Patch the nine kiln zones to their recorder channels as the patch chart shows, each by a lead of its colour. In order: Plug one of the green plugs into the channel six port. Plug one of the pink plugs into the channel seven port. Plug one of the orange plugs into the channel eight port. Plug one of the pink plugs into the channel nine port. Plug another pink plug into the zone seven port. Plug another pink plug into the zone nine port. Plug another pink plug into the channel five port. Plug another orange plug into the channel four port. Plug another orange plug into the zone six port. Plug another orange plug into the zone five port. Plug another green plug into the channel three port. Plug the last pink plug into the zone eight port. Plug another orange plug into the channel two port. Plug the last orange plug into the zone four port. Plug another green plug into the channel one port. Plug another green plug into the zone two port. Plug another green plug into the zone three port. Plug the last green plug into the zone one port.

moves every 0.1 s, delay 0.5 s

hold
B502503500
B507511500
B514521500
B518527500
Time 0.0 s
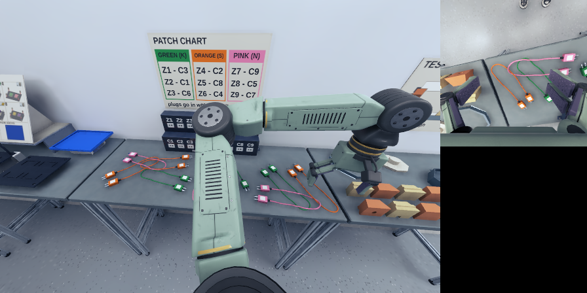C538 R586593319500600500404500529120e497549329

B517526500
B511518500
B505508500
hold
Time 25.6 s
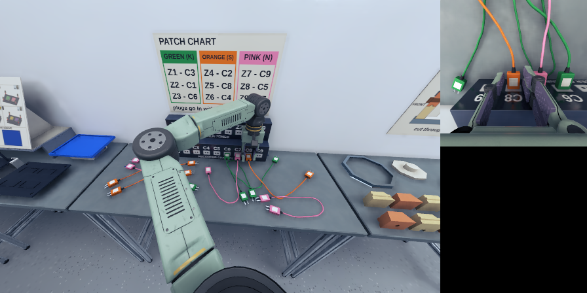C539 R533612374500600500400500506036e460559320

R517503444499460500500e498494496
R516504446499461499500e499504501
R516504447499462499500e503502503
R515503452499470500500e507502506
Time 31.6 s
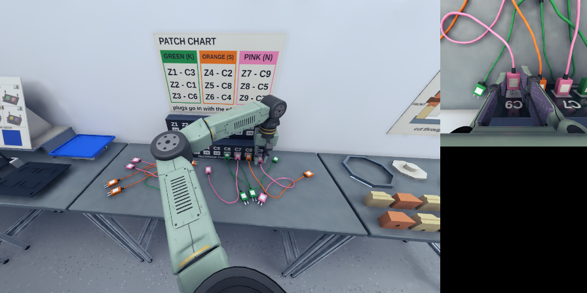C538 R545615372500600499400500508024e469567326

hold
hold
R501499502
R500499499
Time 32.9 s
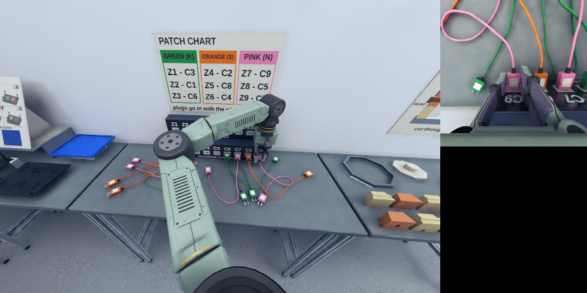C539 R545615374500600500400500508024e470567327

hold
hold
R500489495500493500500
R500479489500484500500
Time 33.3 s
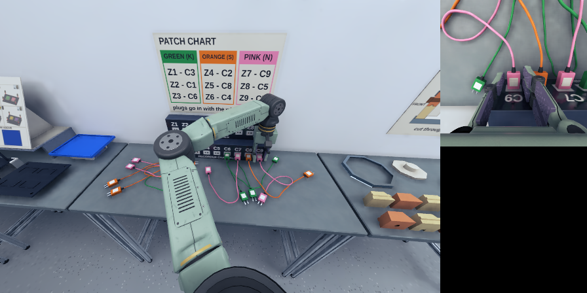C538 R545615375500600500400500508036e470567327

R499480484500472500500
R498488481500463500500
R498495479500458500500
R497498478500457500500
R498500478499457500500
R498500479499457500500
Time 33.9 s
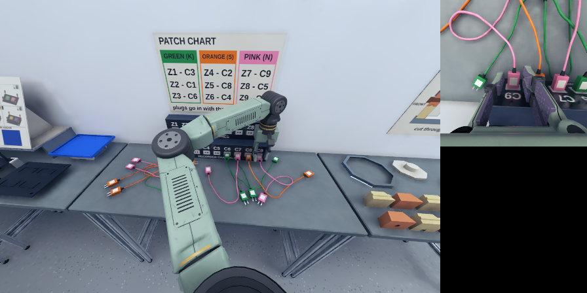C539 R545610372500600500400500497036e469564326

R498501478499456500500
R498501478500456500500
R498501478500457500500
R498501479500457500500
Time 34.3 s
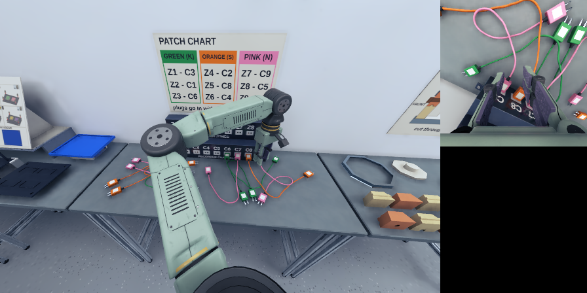C538 R545607364500600501417500444036e465559323

R498501479499456499500
R497502479499457500500e491499494
R497502478500457500500e492502496
R498503478500457500500e492505497
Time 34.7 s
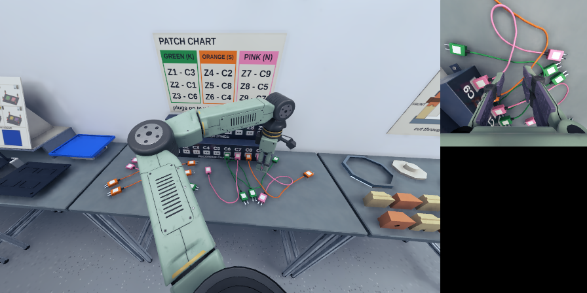C538 R544608354500600500473500404036e461553318

R498502477500458500500e492503496
R497503475499461500500
R497503477499474500500
R498504480500487500500
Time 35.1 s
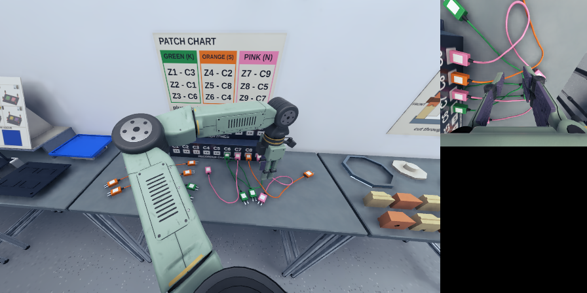C538 R543608345500600500534500406036e457551315

R499503488500496500500
hold
R500500499499500500500
hold
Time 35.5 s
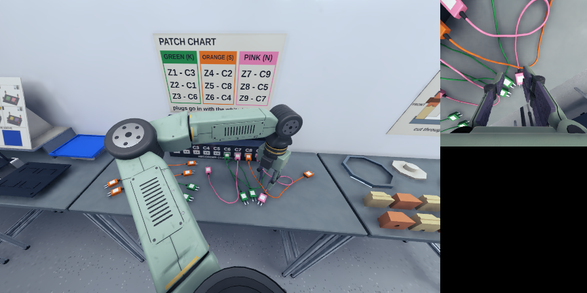C539 R542610335500600500580500440036e454549312

R501502500500500500497
R501510501500499500500
R501519502
R501523502
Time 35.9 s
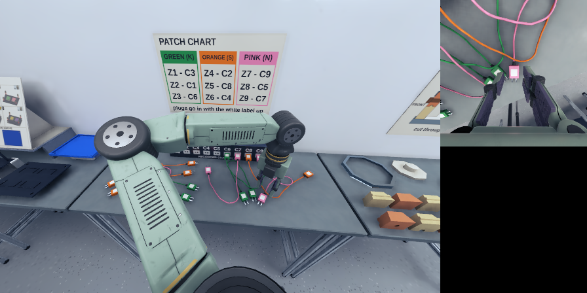C538 R542611331500600500583500445036e453549311

R501523501
R501517500500499500500
R501512500
R500507500
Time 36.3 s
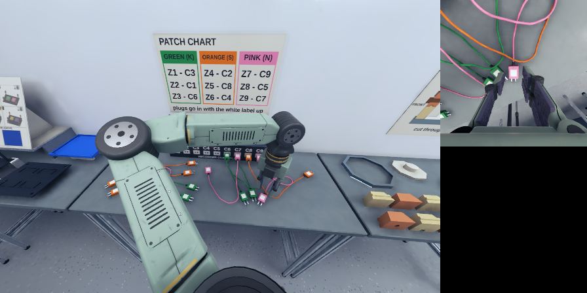C538 R542612331500600500584500445033e454549312

R500503500
hold
hold
R500501500500500500467
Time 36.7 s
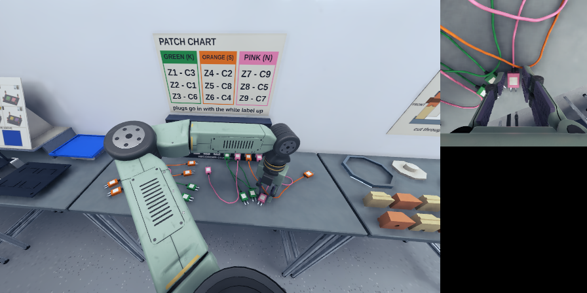C538 R542621331500600500584500446033e454553313

hold
hold
hold
hold
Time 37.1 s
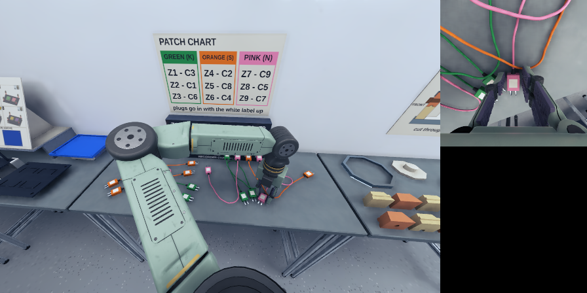C538 R542623331500600500584500446033e454554314

hold
hold
hold
hold
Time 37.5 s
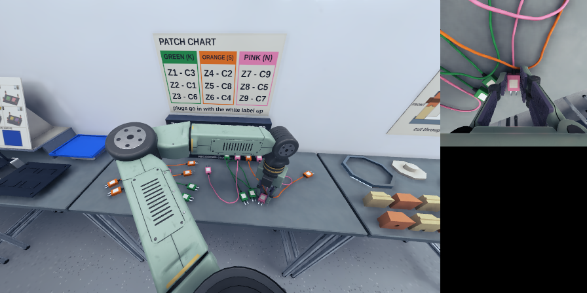C538 R542623331500600500584500446024e454554314

hold
R499488500500501500500
R499474501500505500500
R499463503500518500500
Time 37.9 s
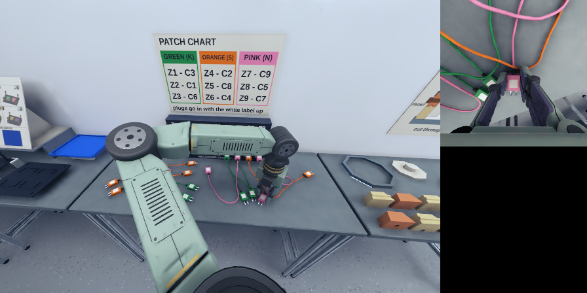C538 R542623331500600500584500446024e454554314

R497460506500532500500
R494466511500542500500
R492474516500546500500
R491481520500547500500
R490484522500547499500
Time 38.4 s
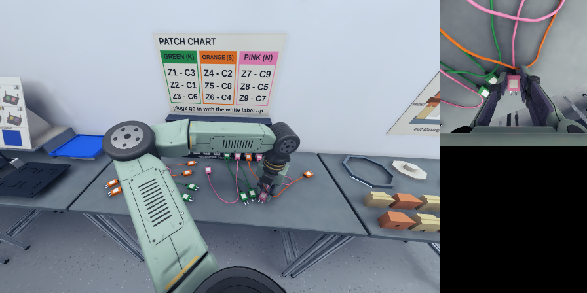C539 R542618331500600500583500444024e454552313

R489487523500547499500e499505501
R488487524500548499500e500498499
R487488525501548500500e500492497
R488489525501548499500e501495499
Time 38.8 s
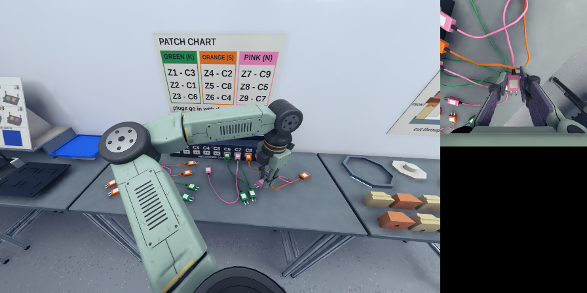C538 R540603337501600500534500406024e453555313

R488489525500548499500e502491498
R488488524500547500500e504497502
R488488524500547500500e506494502
R488489525500546500500e506494502
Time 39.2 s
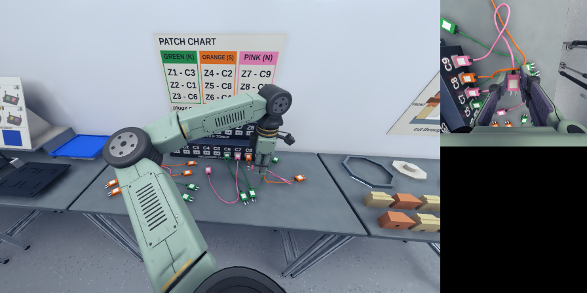C538 R535598345502600498476499403024e452556313

R486487529500544500500e509494504
R484487535500540500500e511489503
R486494538500525500500
R489501538501511500500
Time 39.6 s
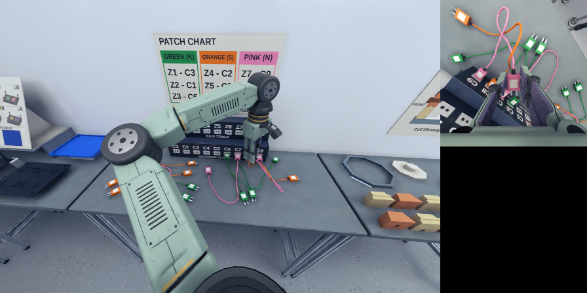C538 R530593355502600497420500440024e453554313

R494509528501503500500
R498512518
R501509508
hold
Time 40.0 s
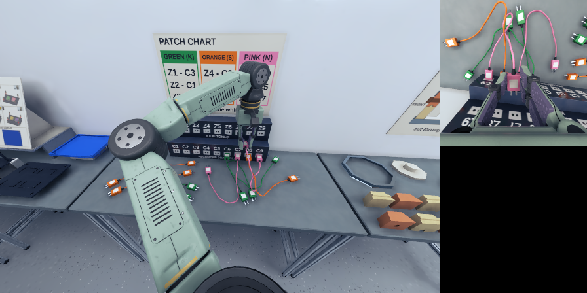C538 R523587370500600495400500503024e459550316

hold
hold
R499499502
R499500505
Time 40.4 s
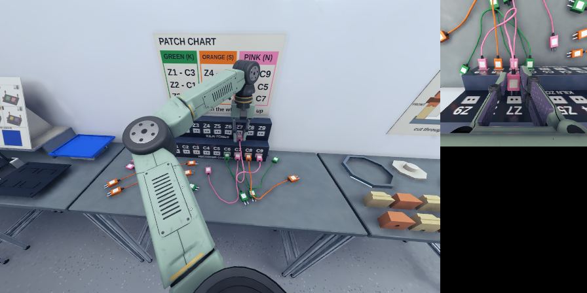C538 R521590380500600495400500508024e462553319

R499500507
R500500508
R501500509
R501500509
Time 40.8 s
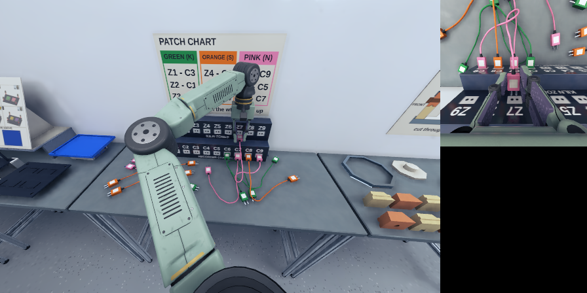C538 R521591380500600496400500508024e462553319

R501500510
R501500511
R501500511
R501500511
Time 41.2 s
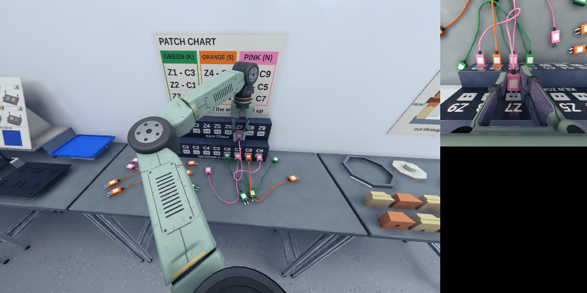C538 R521591383500600496400500508024e464553320

R501500509502500500500
hold
hold
R500500503
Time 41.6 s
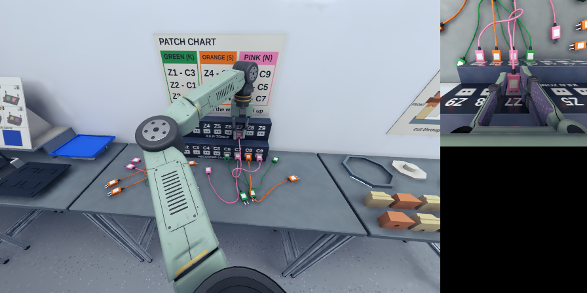C538 R521591386500600494400500508024e466553322

R500500499
R500500498
hold
hold
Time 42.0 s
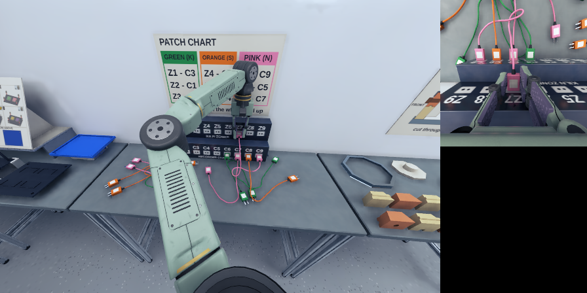C538 R521591387499600494400500508024e468554323

R500499500500500500512
R500499501
hold
hold
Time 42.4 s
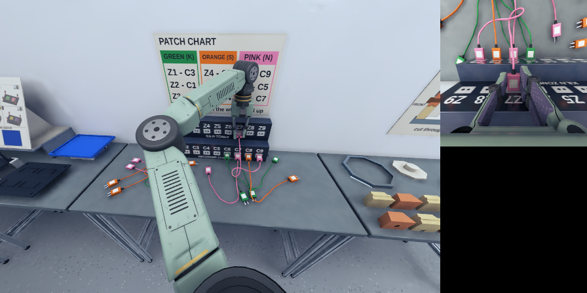C539 R521591386500600496400500508024e466553321

hold
hold
hold
hold
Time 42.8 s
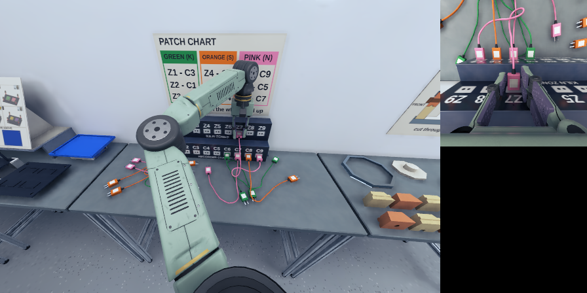C538 R521590387500600496400500508031e467553322

R496489495
R491478489500499500500
R476480479501496500500
R462493472501493500500
R454507470501492500500
R454518471501492500500
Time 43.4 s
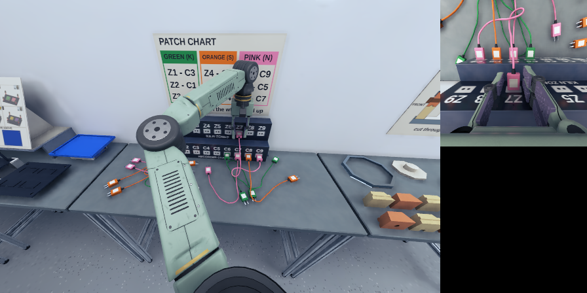C538 R521590387500600496400500508036e466553322

R460529474500492500500
R463537476500492500500
R470537480500493499500
R475534484500495500500
